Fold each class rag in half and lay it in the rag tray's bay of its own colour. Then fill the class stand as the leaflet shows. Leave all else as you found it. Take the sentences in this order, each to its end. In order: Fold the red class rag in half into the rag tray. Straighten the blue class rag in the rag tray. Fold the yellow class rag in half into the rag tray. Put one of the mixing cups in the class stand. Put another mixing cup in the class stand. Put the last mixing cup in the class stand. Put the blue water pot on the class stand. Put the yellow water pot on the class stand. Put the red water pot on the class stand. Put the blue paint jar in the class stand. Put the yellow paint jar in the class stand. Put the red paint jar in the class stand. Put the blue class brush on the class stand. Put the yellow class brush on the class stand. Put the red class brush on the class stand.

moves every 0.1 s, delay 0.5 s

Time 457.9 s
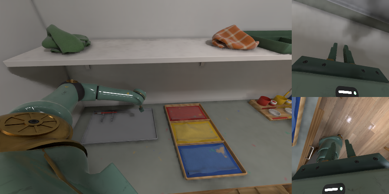C539 R602627241504600504575499434030e614578168 L483624404489559580401500486020e427566337 E541539

hold
Le499504498
Le498511495
Le497517493
Le497519492
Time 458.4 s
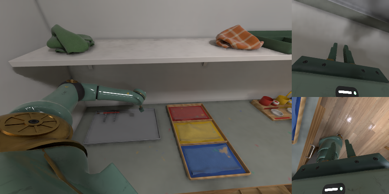C539 R602627241504600504575499434030e613578168 L483624404489559580401500486020e426566337 E541539

Le498519491
Le499519490
Le500521489
Le501522488
Le503523487
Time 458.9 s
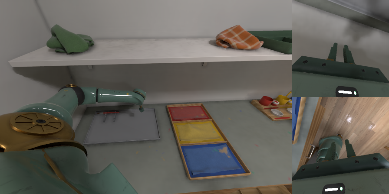C539 R602627241504600504575499434030e613578168 L483624404489559580401500486020e425570335 E541539

Le505525486
Le505522487
hold
hold
hold
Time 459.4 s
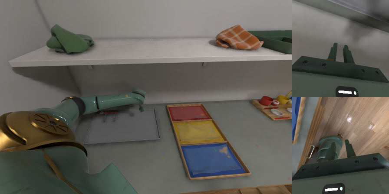C539 R602627241504600504575499434030e613578168 L483624404489559580401500486020e425581330 E541539

hold
L499500499499499499500
L497501499498498498500
L496501499498497497500
L494502498497497496500
L494502497496496495500
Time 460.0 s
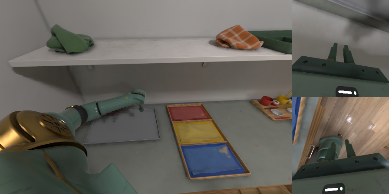C539 R602627241504600504575499434030e613578168 L483624404489559580401500486020e426589325 E541539

L493503498495495494500
L492504498495494493500
L490504497494494493500
L490504496493493493500
L489504497493492492500
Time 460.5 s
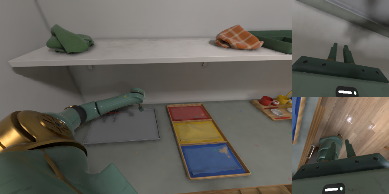C539 R602627241504600504575499434030e613578168 L481625404488563577402504482020e425589325 E541539

L488504496493492491500e495501496
L488505496492492490500
L488505496492491490500
L487505496492491490500
L487505495491491490500
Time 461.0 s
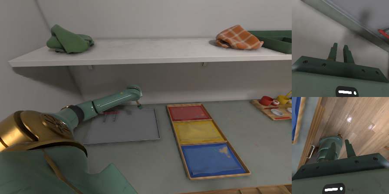C539 R602627241504600504575499434030e613578168 L476627402489573567407516467020e423588324 E541539

L487505495490490489500
L486505495491490489500
L486506495491490489500
L486506495490490488500
L486506495490490488500
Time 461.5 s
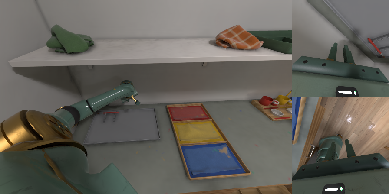C539 R602627241504600504575499434030e613578168 L469630400494584554418526450020e419587322 E541539

L486506495491490489500
L486505495491490489500
L487505495491491489500
L487505496491491489500
L486505496491491490500
